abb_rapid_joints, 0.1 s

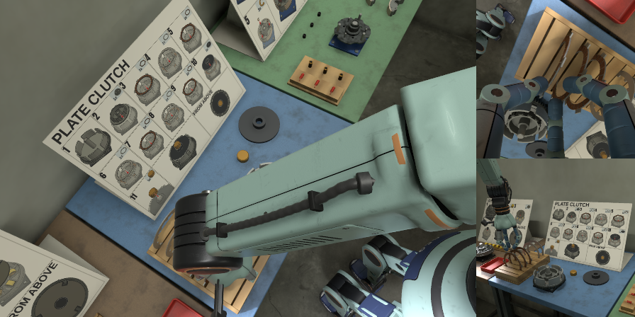R joints -46 23 110 -8 42 34, 303 332 146, 0 0 -100, 95 32 0, 21, tips 0 -18 147, 16 9 147, -16 9 146. Torso joints 275. Base. Camera 219 334 747, 34 -22 -91, -64 -77 -6
MoveAbsJ [-46.4,22.6,110.5,-8.5,41.7,33.6], vmax, fine, tool0;
g_MoveTo 20.5;
Set_thumb [0.0,-18.3,146.9];
Set_index [15.6,8.9,146.5];
Set_middle [-16.1,9.2,146.4];
Set_torso [274.6];
Set_base [0.0,0.0,0.0];

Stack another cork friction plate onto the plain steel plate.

MoveAbsJ [-46.1,23.3,110.9,-8.6,40.5,33.6], vmax, fine, tool0;
g_MoveTo 20.7;
Set_index [15.8,8.9,146.5];
Set_middle [-16.2,9.3,146.4];
